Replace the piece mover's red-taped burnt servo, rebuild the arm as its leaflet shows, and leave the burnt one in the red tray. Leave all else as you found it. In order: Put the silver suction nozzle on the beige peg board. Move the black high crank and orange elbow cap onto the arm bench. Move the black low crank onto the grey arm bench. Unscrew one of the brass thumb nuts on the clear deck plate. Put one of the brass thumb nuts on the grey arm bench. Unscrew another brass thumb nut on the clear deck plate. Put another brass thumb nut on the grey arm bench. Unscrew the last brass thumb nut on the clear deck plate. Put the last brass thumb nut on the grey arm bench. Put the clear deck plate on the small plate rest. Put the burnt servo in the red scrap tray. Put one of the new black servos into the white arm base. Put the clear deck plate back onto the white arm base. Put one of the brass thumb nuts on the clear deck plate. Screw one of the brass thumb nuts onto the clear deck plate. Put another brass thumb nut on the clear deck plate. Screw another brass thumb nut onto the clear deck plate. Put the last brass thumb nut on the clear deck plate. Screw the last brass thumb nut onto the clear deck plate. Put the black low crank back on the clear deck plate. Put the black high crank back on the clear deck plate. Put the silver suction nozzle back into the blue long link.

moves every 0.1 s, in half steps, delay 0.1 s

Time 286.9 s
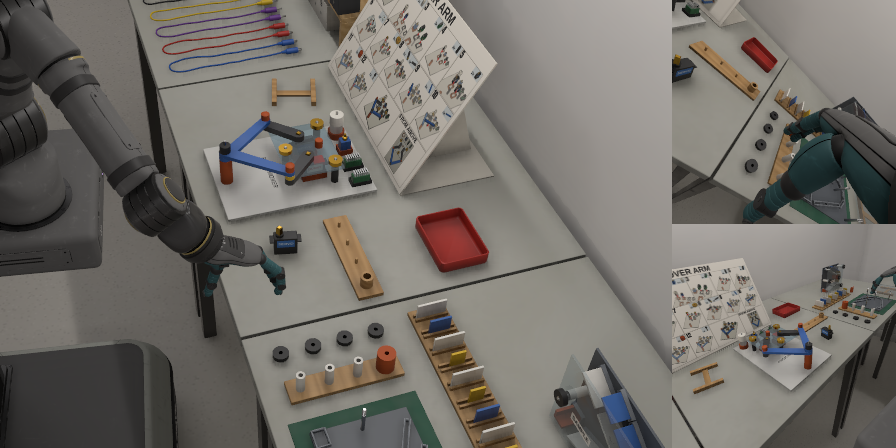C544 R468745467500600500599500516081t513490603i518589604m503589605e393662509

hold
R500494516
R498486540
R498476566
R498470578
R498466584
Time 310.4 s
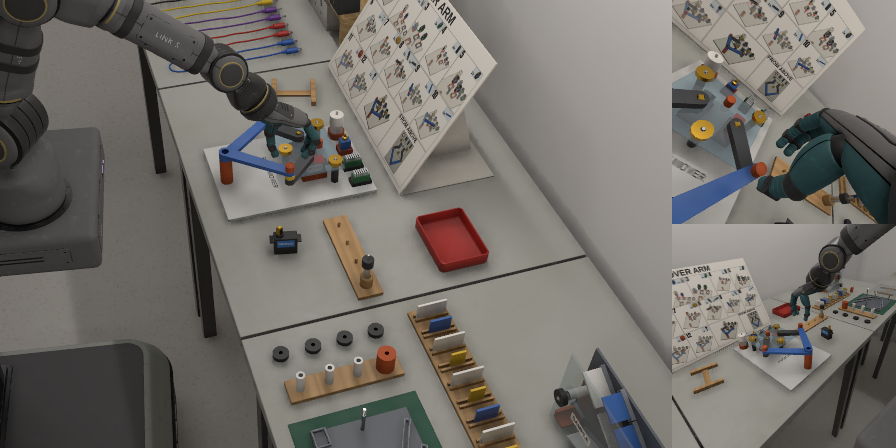C544 R482751550500600500599500516037t513514605i518564605m503564605e394660526

hold
hold
R502502498
hold
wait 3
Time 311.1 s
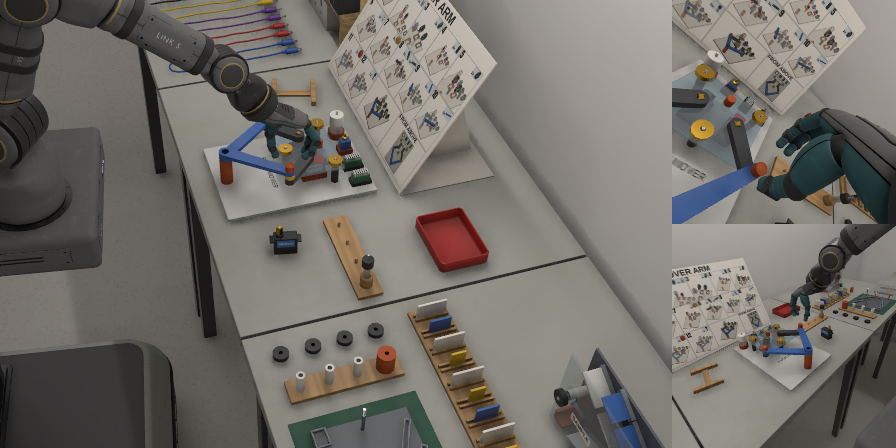C544 R483751550500600500599500516037t513514605i518564605m503564605e395660525

R500502500
R502506500
R502510500
R502514500
R500514500
R500516500
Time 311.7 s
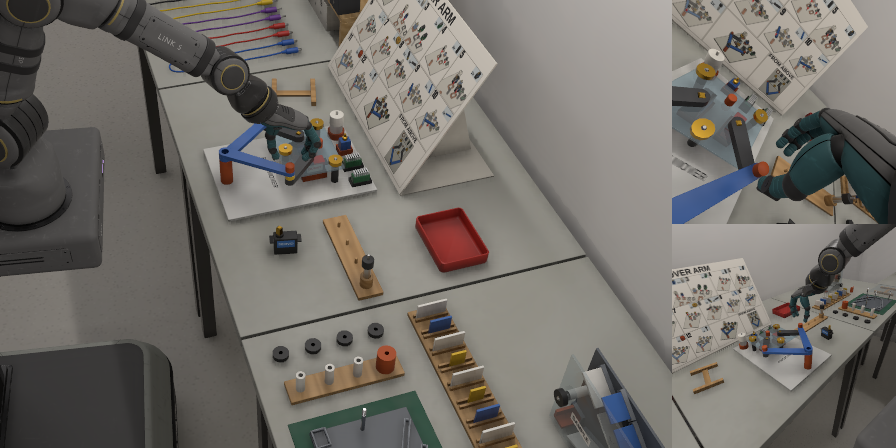C544 R483752550500600500599500516037t513514605i518564605m503564605e396660526

R500516500
R500516500
R500516500
R500516500
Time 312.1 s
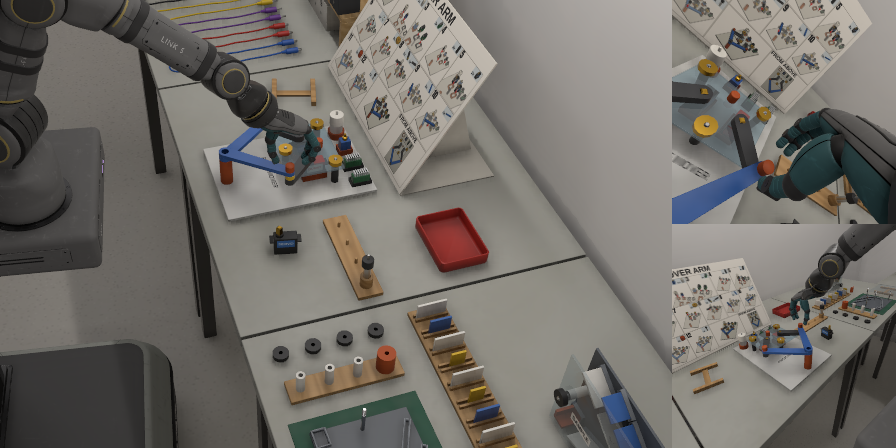C544 R483755550500600500599500516037t513514605i518564605m503564605e397661526

R500516500
R500516500
R500514500
R500514500
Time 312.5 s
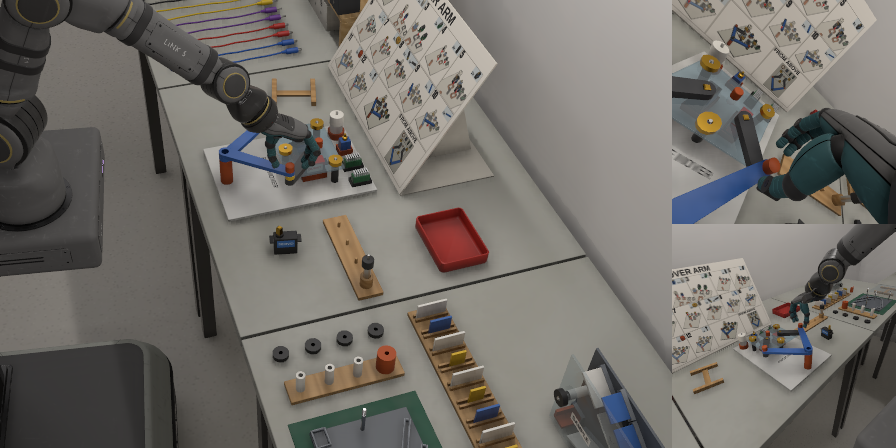C544 R482757551500600500599500516037t513514605i518564605m503564605e399662527

R500510500
hold
hold
hold
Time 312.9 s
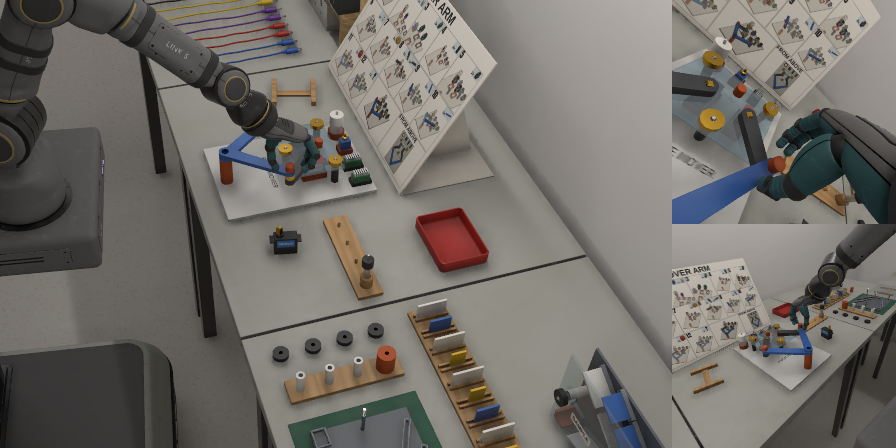C544 R482759551500600500599500516037t513514605i518564605m503564605e399662528

Rt500503500i500498500m500498500
Rt500505500i500496500m500495500
Ri500496500
Rt500505500i500496500m500495500
